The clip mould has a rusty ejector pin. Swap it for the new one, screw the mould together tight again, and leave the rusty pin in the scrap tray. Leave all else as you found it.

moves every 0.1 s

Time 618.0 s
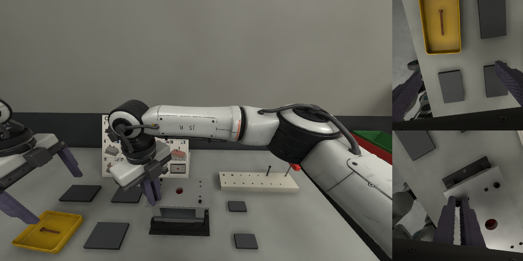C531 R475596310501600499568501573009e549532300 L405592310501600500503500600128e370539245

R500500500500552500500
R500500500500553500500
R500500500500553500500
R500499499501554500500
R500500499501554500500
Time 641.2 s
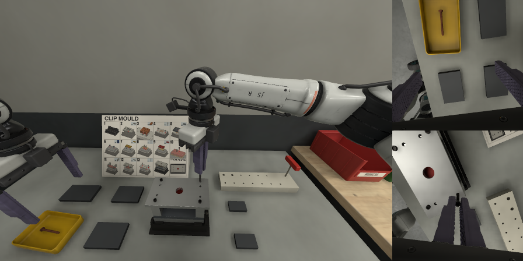C531 R509583327501600499556501583009e579523299 L405592310501600500503500600128e370539245

R501526500
R501525501
R500521501
R500516500500503500500
R500508500500522500500e499498500
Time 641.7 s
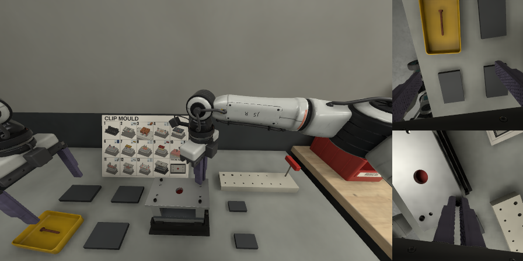C531 R509596327501600499562501579009e580529300 L405592310501600500503500600128e370539245

R500502500500543500500
R500502501500552500500
R500502501500553500500
R500502500500553500500
R500502500500554500500
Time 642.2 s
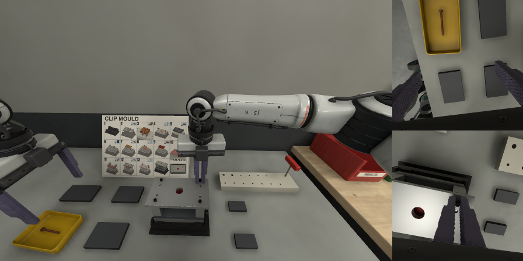C531 R510596326499600499600501493009e579526299 L405592310501600500503500600128e370539245

R500502500500554500500e499491498
R500502500500554500500
R500502500500553500500
R500502500500553500500
R500502500500554500500
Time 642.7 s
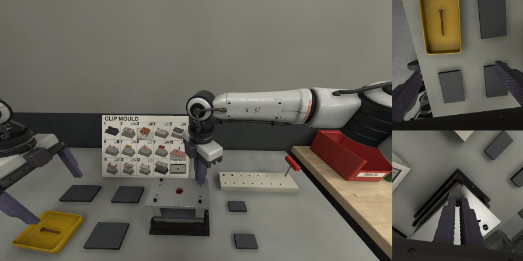C531 R510596325499600500546501411009e579522298 L405592310501600500503500600128e370539245

R500501500500554500500e497490497
R500501500500554500500
R500501500500553500500
R500501500500553500500
R501501500500553500500
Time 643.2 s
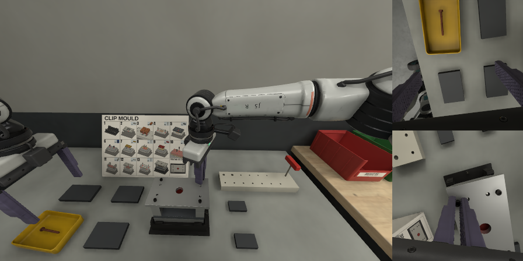C531 R509595325499600501448501414009e578517297 L405592310501600500503500600128e370539245

R501501500500553500500e497489497
R501502500500553500500
R501502500500553500500
R500502500500553499500
R500502500500553499500e492488495
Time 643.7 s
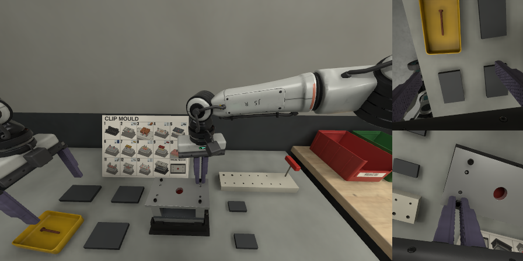C531 R508596326501600501400501499009e576512295 L405592310501600500503500600128e370539245

R500502500500553500500
R500502500500553500500
R500502500500553500500
R500502500500554500500
R500502500500553500500e489486493
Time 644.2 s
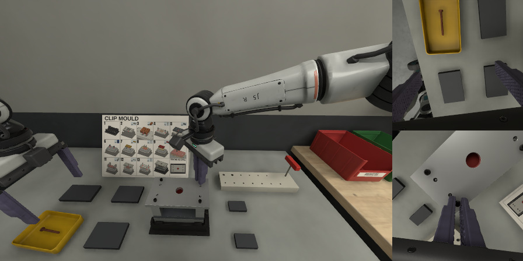C531 R508596326501600500447500585009e572505292 L405592310501600500503500600128e370539245

R500502500500553500500
R500502500499550500515
R500502500499530500508
R500502500500510499500
hold
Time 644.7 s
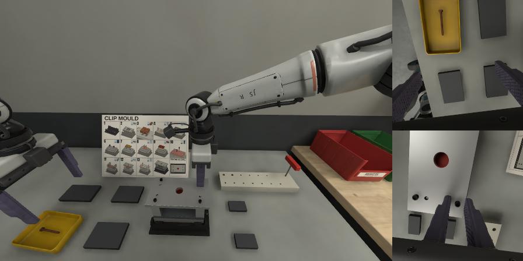C531 R509596327501600499502501600024e568500289 L405592310501600500503500600128e370539245

hold
hold
hold
hold
R500500500500478500500
R500500500500456500500
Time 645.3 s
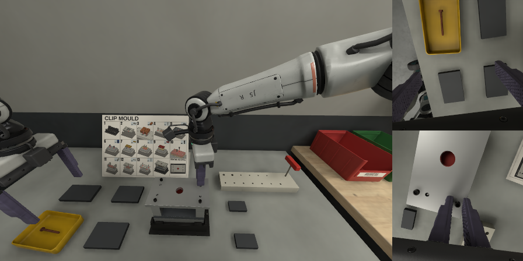C531 R509596327502600500479501598017e569501290 L405592310501600500503500600128e371539245

R500500501500449500500
R499500501500449500500
R499500500500449500500
R500500499500449500500
R501500499500448500500
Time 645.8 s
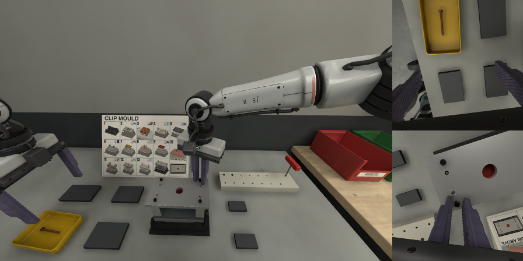C531 R508596326501600501407501537017e574508294 L405592310501600500503500600128e370539245

R501500500500448500500
R500500500500449500500e504509504
R499501500500449500500
R500501500500448500500
R500500500499449500500
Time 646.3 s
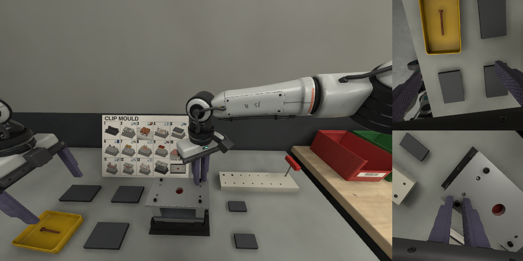C531 R508596325500600502413501451017e577515296 L405592310501600500503500600128e371539245

R500500500500449500500
R500500501500448500500e502507502
R500500500500448500500
R500499500500449500500
R500500500500449500500
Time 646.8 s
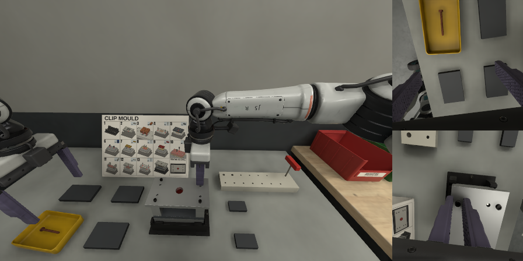C531 R509596325499600501503501400017e578519298 L405592310501600500503500600128e370539245

R500501500500449500500
R500500500500449500500
R500499500500448500500e501504501
R500500500500448499500
R500500499500449499500
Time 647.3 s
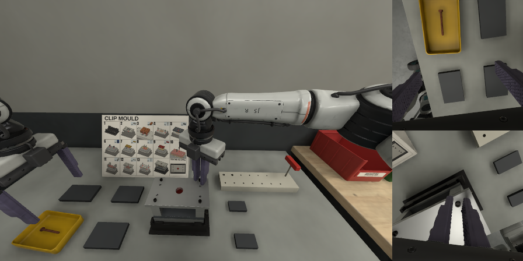C531 R510596326499600500585500447017e579523299 L405592310501600500503500600128e370539245

R500500499500449500500
R501500500500448500500
R500500500500448500500
R500500500500449500500e500503501
R500500500500449500500
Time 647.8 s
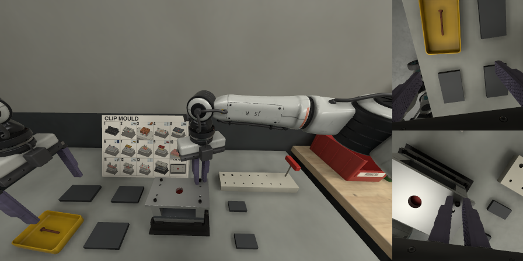C531 R510596326499600499595501533017e580527299 L405592310501600500503500600128e370539245

R500501500500452500500
R500501500500470499500
hold
R499500500500499500500
R500500500500500500483
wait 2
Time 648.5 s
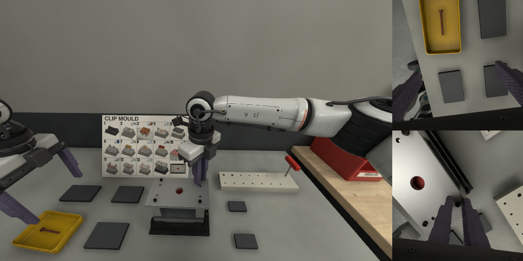C531 R509596327500600499570500572017e579529300 L405592310501600500503500600128e370539245

hold
hold
hold
R500500500500504500500
R500500500500523500500
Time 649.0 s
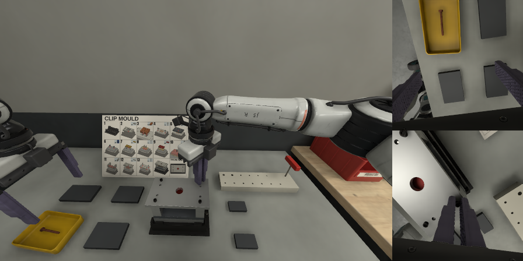C531 R509596327500600499575500566009e579529300 L405592310501600500503500600128e370539245

R500499500500543500500
R500499500500552500500e500492498
R500499500500553500500
R500499500500553500500
R499499500500553500500
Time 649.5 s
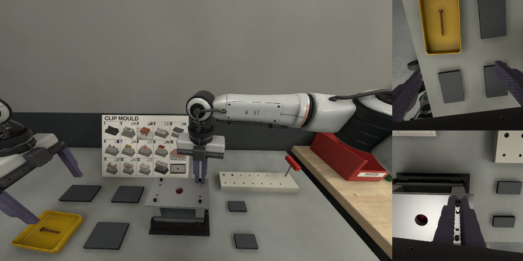C531 R510596326500600499599500484009e579526299 L405592310501600500503500600128e370539245

R499499500500553500500
R499499500501554500500e499491498
R500500500501554500500
R500500500500553501500
R500500500500553501500e499490497
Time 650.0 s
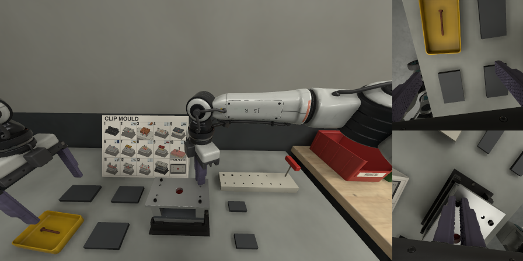C531 R510596325499600500528500404009e579522298 L405592310501600500503500600128e370539245

R500500500500554500500
R500500500500554500500
R500500500500553500500
R500500500500553500500
R500500500500553500500
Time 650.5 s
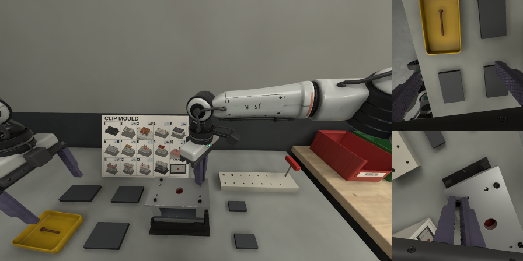C531 R509596325499600501441500420009e578517297 L405592310501600500503500600128e370539245

R500500500500553500500e495488496
R500500500500553499500
R500499500500554499500
R500499500500554500500
R500499500501553500500
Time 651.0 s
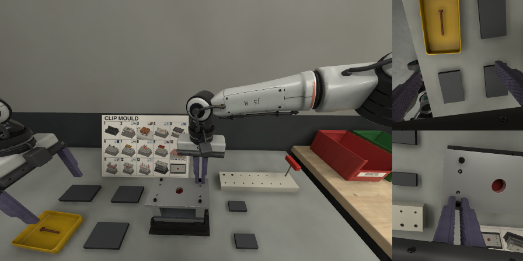C531 R508596326501600501402500519009e575511295 L405592310501600500503500600128e370539245

R500499500500553500500
R500500500500553500500
R500500500500553500500e490484493
R500499500500554500500
R500499500500554499500
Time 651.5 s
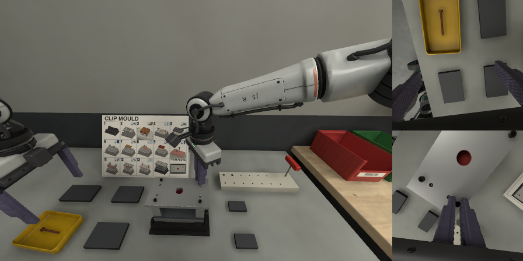C531 R508596326501600500465500594009e571504291 L405592310501600500503500600128e370539245

R500499500500553499500
R500500500500549500514
R500500500500531500508
hold
hold
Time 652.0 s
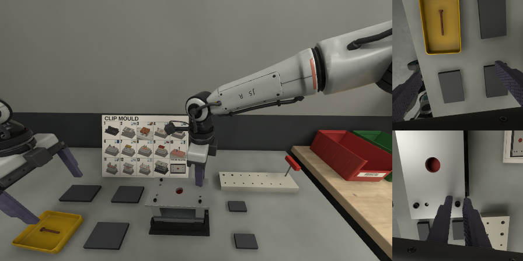C531 R509596327501600499523501597023e567499289 L405592310501600500503500600128e370539245

hold
hold
R500500500
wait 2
R500500500500478500500
R500500500500455500500
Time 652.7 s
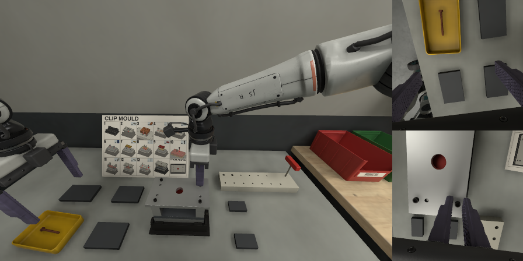C531 R509596327501600499499501600017e568500289 L405592310501600500503500600128e371539245

R500500500500447500500
R500500500500446500500
R500500500500446500500
R500500500500447500500
R500500500500447500500
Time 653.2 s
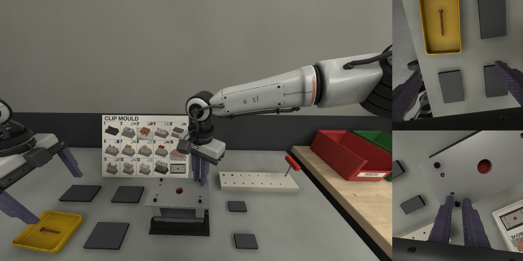C531 R508596326501600500419501559017e573508293 L405592310501600500503500600128e370539245

R500500500500447500500
R500500501500447500500
R500500500500446500500e504508503
R500500500500446500500
R500501500500447500500
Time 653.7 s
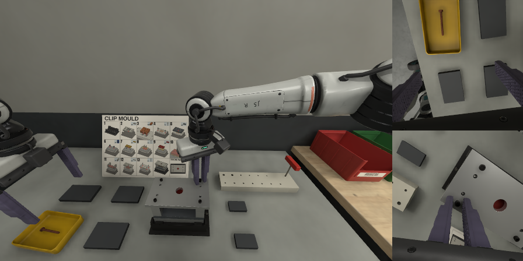C531 R508596325500600501412501452017e576514296 L405592310501600500503500600128e370539245

R500501500500447500500
R500500500500447500500
R500500500500446500500
R500501500500446500500
R500501500499447500500e501506502
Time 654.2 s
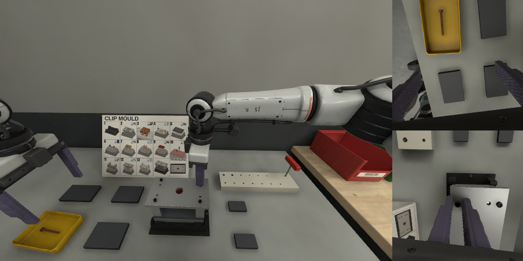C531 R509596325499600501495501400017e578520298 L405592310501600500503500600128e370539245

R500500500500447500500
R500500500500447500500
R500500500500446500500
R500500500500446500500
R500500499500447499500
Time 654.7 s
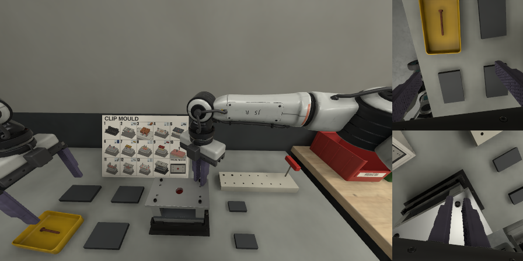C531 R510596326499600500583501444017e579524299 L405592310501600500503500600128e370539245

R500500500500447500500
R500500500500446500500e500504501
R500500501500446500500
R499500500500447500500
R500500500500447500500
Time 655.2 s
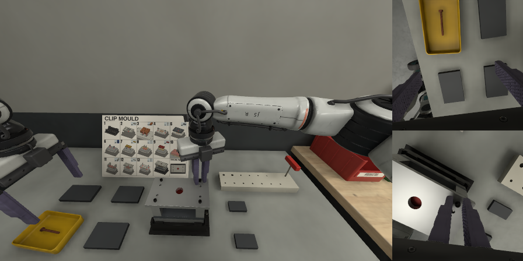C531 R510596326499600499591501541017e580528300 L405592310501600500503500600128e370539245

R501500500500450499500
R500500500500469500500
R499500500500490500500
R500500500
R500500500500500500483
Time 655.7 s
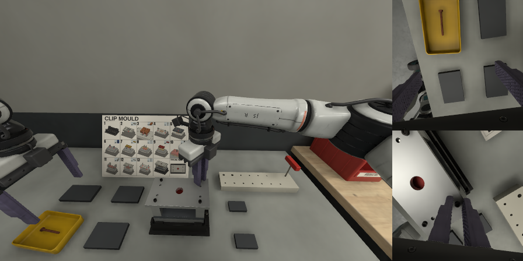C531 R509596327500600499569501572017e580530300 L405592310501600500503500600128e370539245

hold
hold
hold
R501500500500504500500
R500500500500523500500
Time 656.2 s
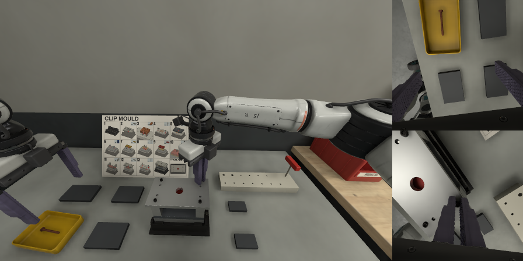C531 R509596327500600499571501571009e580530300 L405592310501600500503500600128e371539245

R500500500500543499500e499491498
R500500500500552500500
R500500500500554500500
R500500500500554500500
R500500500500553500500
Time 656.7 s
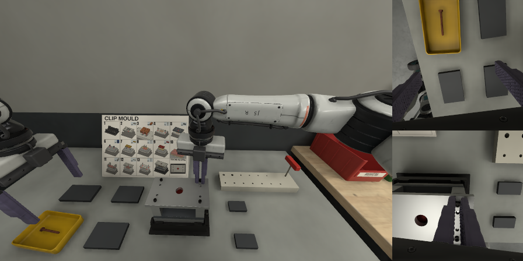C531 R510596326499600499597501474009e579526299 L405592310501600500503500600128e370539245

R500500500500553500500
R500500500500554500500e498491498
R500500500500554500500
R500500500500554500500
R499500500500554500500
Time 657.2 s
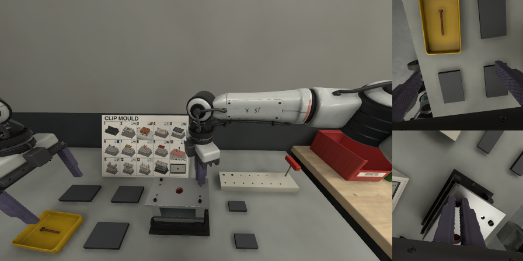C531 R510596325499600500528501404009e579522298 L405592310501600500503500600128e370539245

R499501500500553500500
R499501500500553500500e497489497
R499501500500554500500
R499501500500554500500
R499501500501554500500
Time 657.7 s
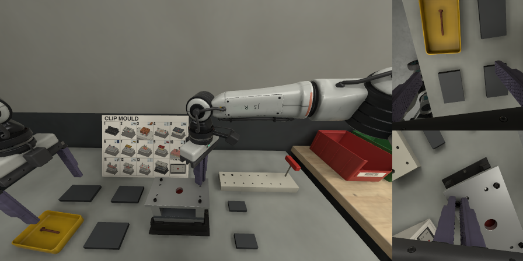C531 R509596325500600501432501427009e577517297 L405592310501600500503500600128e370539245

R499501501501553500500
R499501501500553500500
R499501501500554500500
R500501502500554500500e495487495
R500500502501554500500
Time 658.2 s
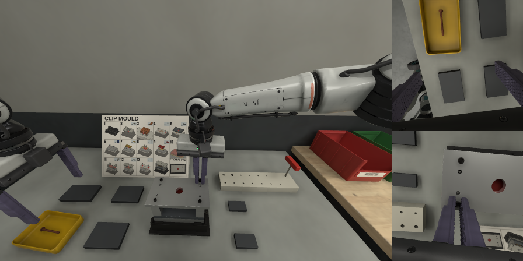C531 R508596325501600500400501510009e575512295 L405592310501600500503500600128e370539245

R500500502501554500500
R500500502500553500500
R500500502500553500500
R501500501501554499500
R501500501501554499500
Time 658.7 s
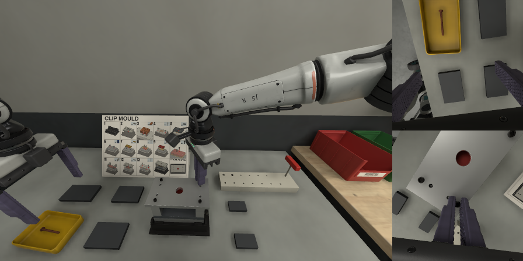C531 R508596326501600500457501590009e572505292 L405592310501600500503500600128e370539245

R501500501500554500500
R501500501500550500514
R501500501500531499508
hold
hold
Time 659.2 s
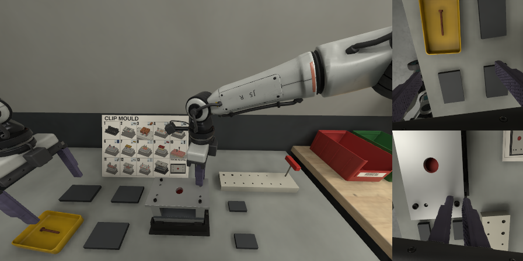C531 R509596327501600499525501597017e569501290 L405592310501600500503500600128e370539245

hold
hold
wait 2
R500500499500477500500
R499500499500454500500e507508505
R500500500500447500500
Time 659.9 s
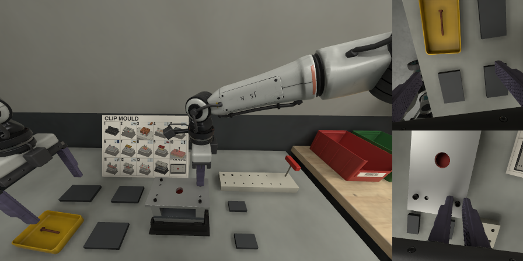C531 R509596327501600499500501600017e570503291 L405592310501600500503500600128e371539245

R500500500500447500500
R500501500500446500500
R500500500500446500500
R500500500500446500500
R500500500500446500500
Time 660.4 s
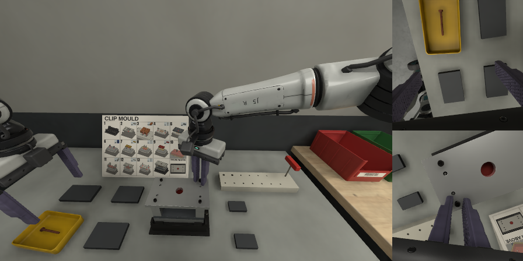C531 R508596326501600501409501542017e575510294 L405592310501600500503500600128e370539245

R500500500500447500500
R500500499500447500500e504509503
R500500499500446500500
R500500500500446500500
R500501500500446500500
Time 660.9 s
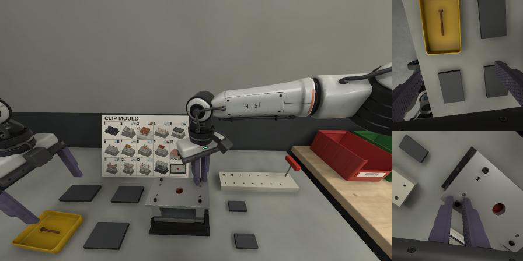C531 R509596325500600501417501444017e577516296 L405592310501600500503500600128e370539245

R499500500500446500500
R500500499500446500500e501506502
R500500500500446500500
R500500500500446500500
R500500500500447500500
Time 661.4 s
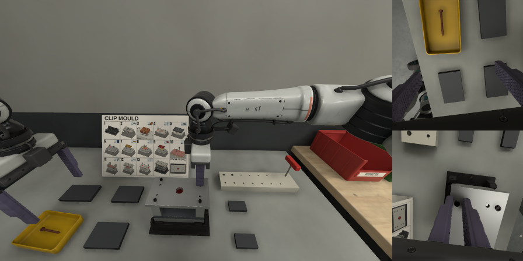C531 R509596325499600501495501400017e579521298 L405592310501600500503500600128e370539245

R500500500500447499500
R500500500500446499500
R500500499500446500500e500506502
R500500500500446500500
R500500500500446500500
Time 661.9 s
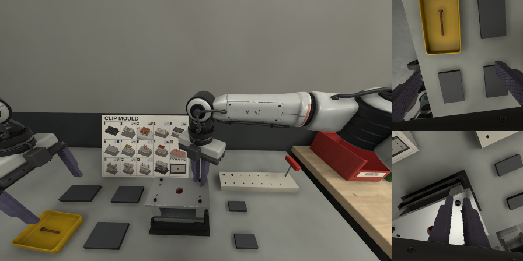C531 R510596325499600500589501453017e579525299 L405592310501600500503500600128e370539245

R500500500500446500500
R500500500500446500500
R500500500500446499500e499503501
R500501500500446499500
R500500500500450500500
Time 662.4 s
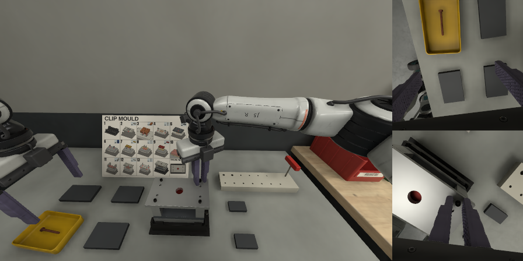C531 R510596326500600499585500552017e579529300 L405592310501600500503500600128e370539245

R500500500500469500500
hold
hold
R500500500500500500483
hold
hold
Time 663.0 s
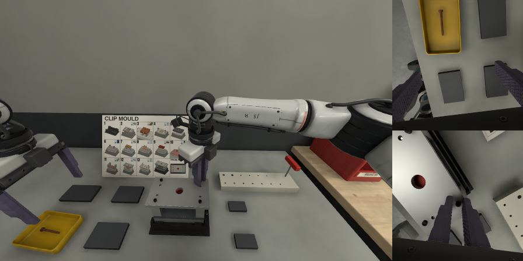C531 R509596326500600499567501574017e580530300 L405592310501600500503500600128e370539245

hold
hold
hold
R499500499500504500500
R499500499500523500500
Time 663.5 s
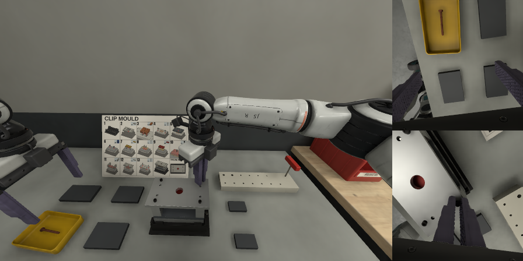C531 R509596326500600499570500572009e580530300 L405592310501600500503500600128e370539245

R499500499500543500500
R500500499500552500500e500491498
R500500500500553501500
R500500500500554501500
R499500500499554500500
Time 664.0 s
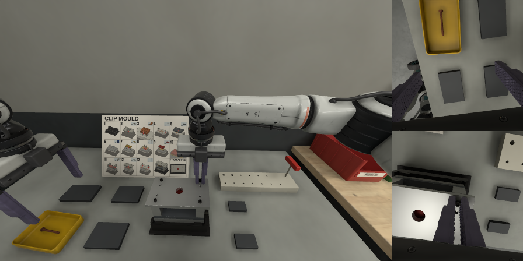C531 R510596326499600500599501487009e580526299 L405592310501600500503500600128e370539245

R499500500499554500500
R499500500500554500500
R500500500501554500500e500490497
R500500500501553500500
R500500500500553500500
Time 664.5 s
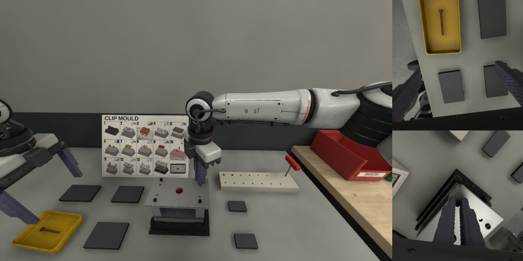C531 R510596325499600501540501408009e578522298 L405592310501600500503500600128e370539245

R500500500500554501500
R500500500500554500500
R500500500500554500500e498490497
R500500499500554500500
R500500499500553500500
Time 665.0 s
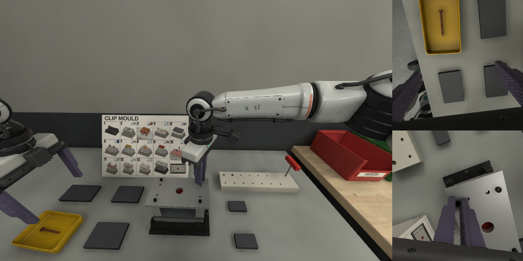C531 R509596325500600501441501419009e578518297 L405592310501600500503500600128e370539245

R500500499500553500500
R500500499500554500500
R500500499500554500500e495487496
R500500499500553500500
R500500499500553500500
